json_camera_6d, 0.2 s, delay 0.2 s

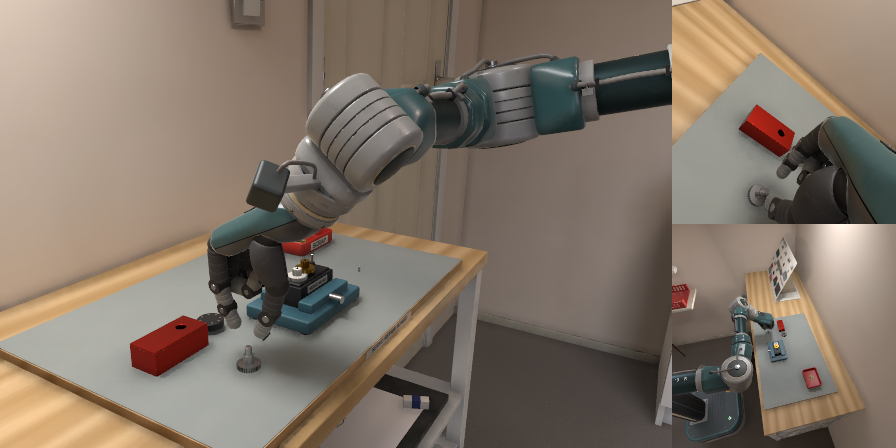R -86 94 548, -5 94 33, -86 -21 47, 8, tips 15 30 124, 15 64 126, 6 43 74, -10 40 66, -21 39 59. Base. Camera 318, 2 -95 -30
{"arm": {"position": [-0.086, 0.094, 0.548], "rotation": [-0.508, 0.255, -0.823, -0.860, -0.210, 0.465], "gripper": 0.008, "thumb": [0.015, 0.030, 0.124], "index": [0.015, 0.064, 0.126], "middle": [0.006, 0.043, 0.074], "ring": [-0.010, 0.040, 0.066], "little": [-0.021, 0.039, 0.059]}, "base": [0.000, 0.000, 0.000]}

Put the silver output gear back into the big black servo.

{"arm": {"position": [-0.086, 0.101, 0.550], "rotation": [-0.507, 0.252, -0.824, -0.860, -0.212, 0.464], "gripper": 0.008, "thumb": [0.015, 0.030, 0.124], "index": [0.015, 0.063, 0.126], "middle": [0.006, 0.043, 0.074], "ring": [-0.010, 0.040, 0.066], "little": [-0.021, 0.039, 0.059]}, "base": [0.000, 0.000, 0.000]}
